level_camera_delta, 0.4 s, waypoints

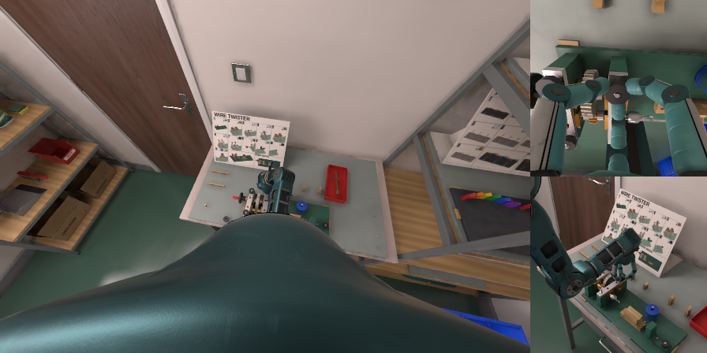R 13 797 363, 0 100 -1, 79 0 -61, 22, tips 0 -20 152, 16 9 151, -17 10 152. Base. Camera 919, 0 87 50, 100 0 0

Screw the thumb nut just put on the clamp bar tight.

R500499501501583500485t500519490i477487484m524486484 B500500500
